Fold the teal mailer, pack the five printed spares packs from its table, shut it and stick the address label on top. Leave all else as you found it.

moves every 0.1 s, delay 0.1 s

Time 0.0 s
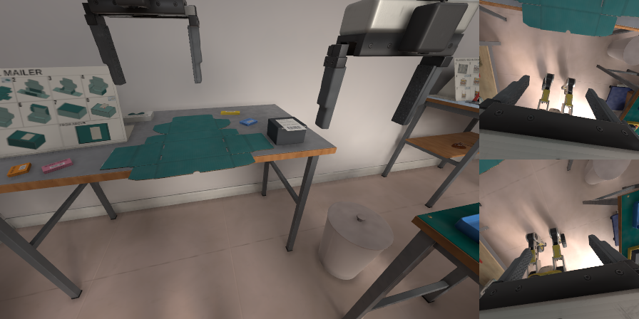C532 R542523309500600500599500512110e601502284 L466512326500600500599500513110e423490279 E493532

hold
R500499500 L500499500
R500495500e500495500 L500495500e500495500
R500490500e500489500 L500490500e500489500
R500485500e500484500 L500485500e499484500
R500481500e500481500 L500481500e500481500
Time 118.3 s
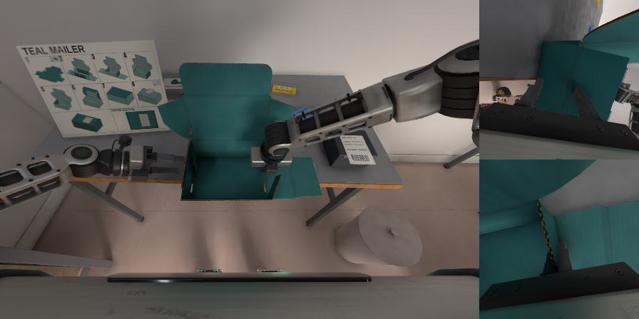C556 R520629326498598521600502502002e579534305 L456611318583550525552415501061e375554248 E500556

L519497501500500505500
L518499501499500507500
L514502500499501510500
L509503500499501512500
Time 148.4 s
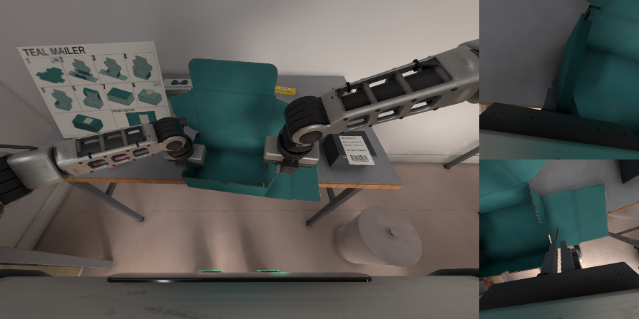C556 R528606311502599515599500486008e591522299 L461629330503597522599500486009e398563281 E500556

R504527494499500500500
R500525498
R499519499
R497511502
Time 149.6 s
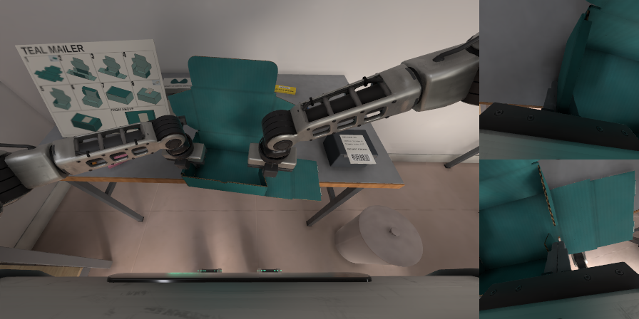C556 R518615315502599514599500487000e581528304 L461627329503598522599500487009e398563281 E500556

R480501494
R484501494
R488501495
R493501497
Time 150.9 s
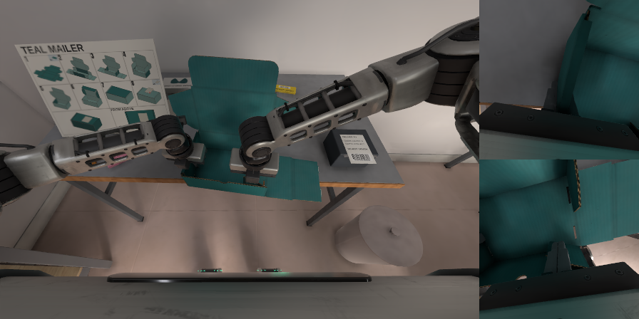C556 R508616310502599514599500487000e572530307 L461627329503597522599500486009e397563281 E500556

R496500496
R496501496
R496501496
hold
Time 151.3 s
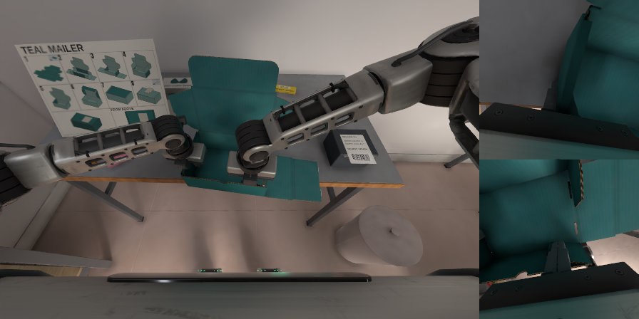C556 R506616308502599514599500487000e570531308 L461627329503597522599500486009e397563281 E500556

hold
hold
hold
R499500500e504508499
Re510525495
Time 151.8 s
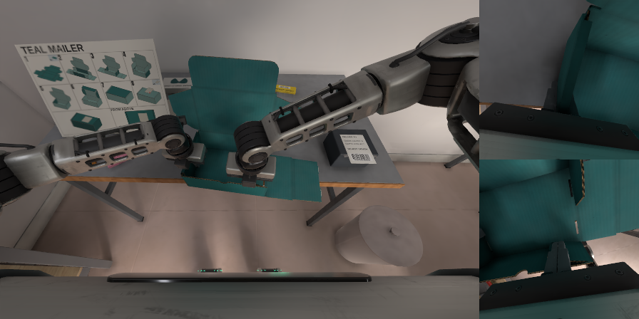C556 R506616308502599514599500487000e570531308 L461627329503597522599500486009e398563281 E500556

Re514535492
Re513537490
Re510538488
Re508538486
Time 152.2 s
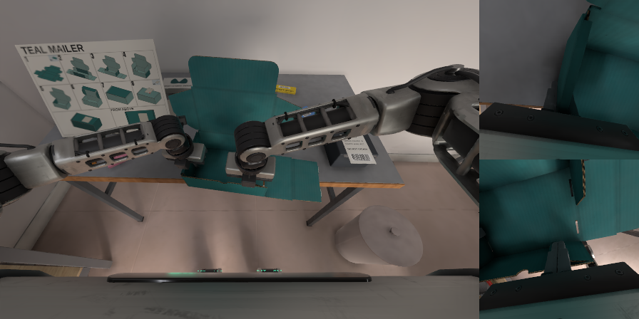C556 R506616308502599514599500487000e574543305 L461627329503597522599500486009e398563281 E500556

Re505537485
Re503536483
Re500535482
Re498534481
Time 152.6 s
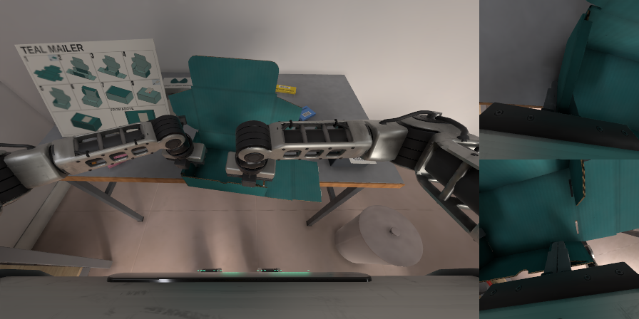C556 R506616308502599514599500487000e577559298 L461627329503597522599500486009e398563281 E500556

Re496533480
Re493531478
R501499501e494524482
R505495506
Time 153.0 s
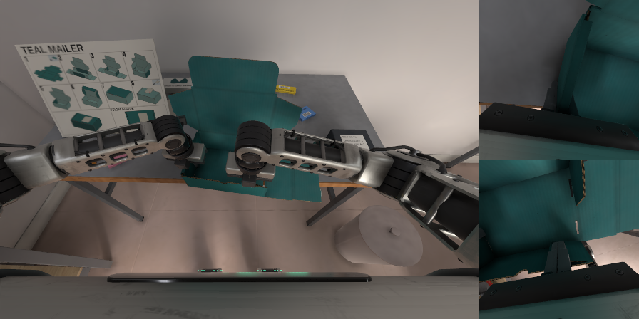C556 R506616308502599513599500487000e575573290 L461627329503597522599500486009e398563281 E500556

R510488511e508491505
R516478512502500500500
R521473508503500501500e520482506
R524474503503500503500
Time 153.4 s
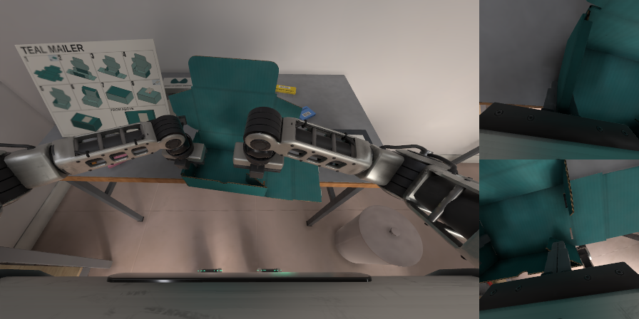C556 R511609312502599515599500487000e578572289 L461627329504597522599500486009e398563281 E500556

R527480499503500506500
R529491495504501512500
R530499492504501516500
R530503490504500517500
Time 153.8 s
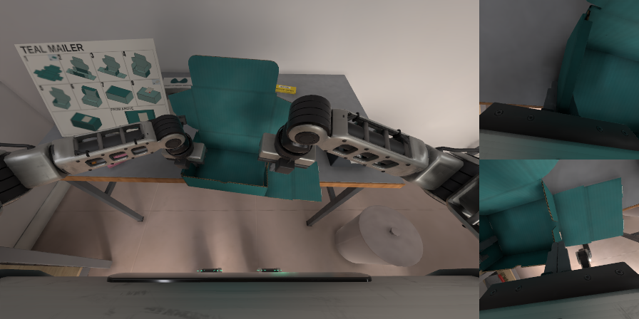C556 R523602311489597521598514486000e593568284 L461627329503597522599500486009e398563281 E500556

R530503490504500518500
R529502491505501518500
R529502492505501518500
R529503491504500518500
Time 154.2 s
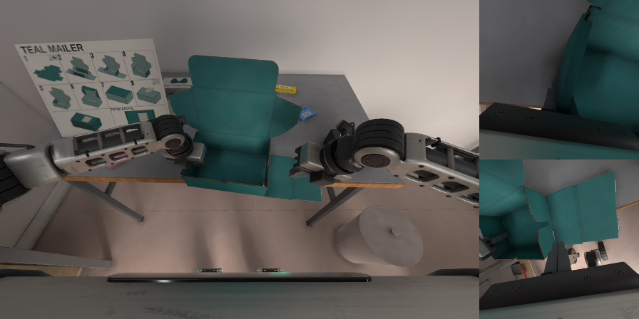C556 R536603307465590527591540487000e616560261 L461627329503597522599500486009e397563281 E500556

R529505492504500518500
R525509493503500518500
R521512494503500517500
R517511497503501514500
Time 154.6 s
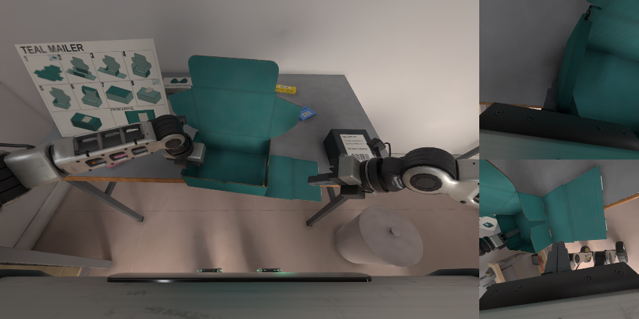C556 R547606303443576531577562490000e628539243 L461627329503597522599500486009e398563281 E500556

R513509498502501510500
R510508498501500508500
R510509498501499507500
R510509498501500507500
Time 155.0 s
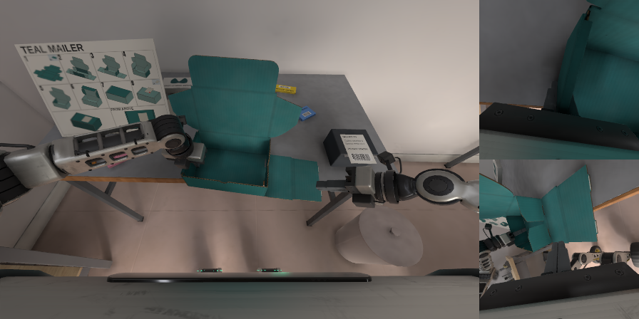C556 R553611302432566533567573491000e629533239 L461627329503597522599500486009e398563281 E500556

R508507498501500507500
R506505498501500506500
R505505498501499506500
R506506498501500505500
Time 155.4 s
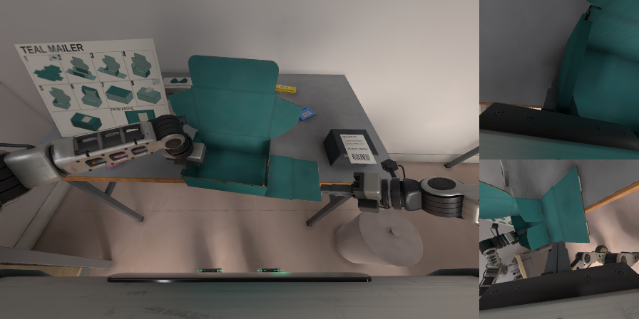C556 R556614301427559534560579492000e629533239 L461627329503597522599500486009e398563281 E500556

R505506498502500506500e499511493
R505506498501500506500e498517486
R512511496501500509500e496528476
R523518495502501514500e490543467
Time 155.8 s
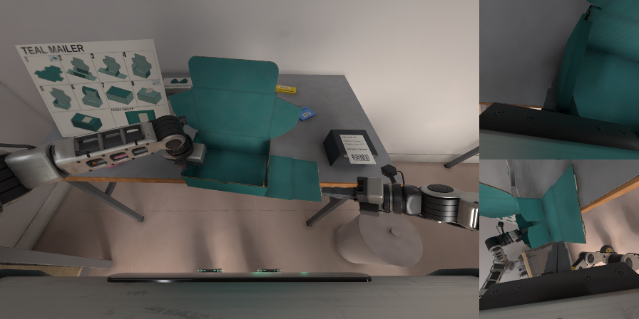C556 R558616300422552534553584493000e628537237 L461627329503597522599500487009e398563281 E500556

R526523494503501517500e483555466
R519526494503500517500e474561474
R509530497502500516500e468563486
R500532500501500515500e463559498
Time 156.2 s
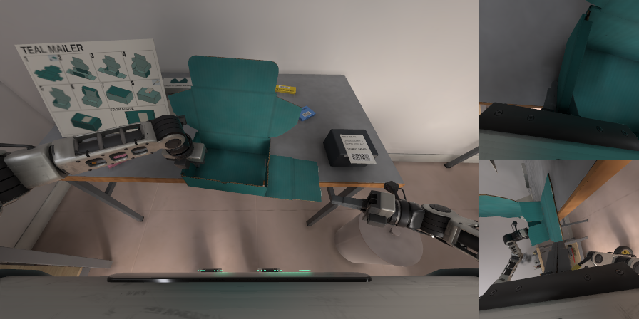C556 R567626298412531537532595497000e622558224 L461627329503597522599500486009e398563281 E500556

R487527504501499512500e464550504
R474516510501499506500e471535505
R471507513500500502500
R476502511
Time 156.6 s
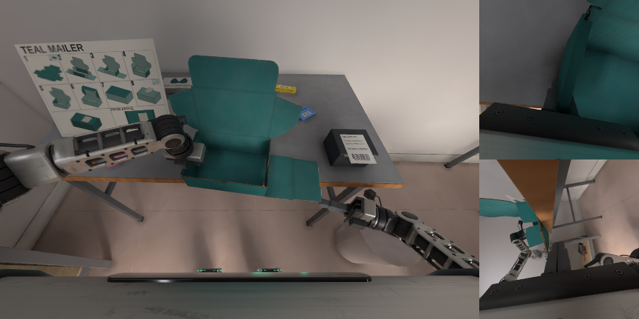C556 R560635301408517536518598498000e607579225 L461627329503597522599500487009e398563281 E500556

R485501507
hold
R499500501
hold
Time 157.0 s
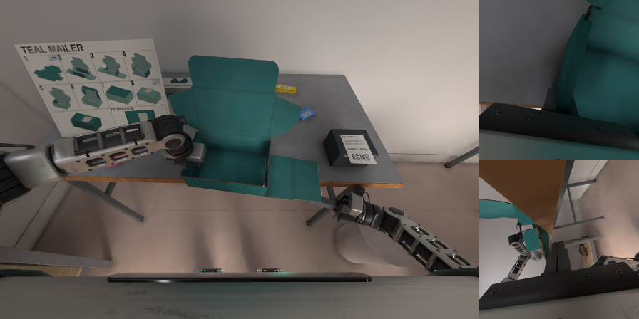C556 R555636303408517536518598498000e604582226 L461627329503597522599500487009e398563281 E500556

hold
R500495500500500499500
R499489501500500498500
R498483501500500497500
R498480500499500496500
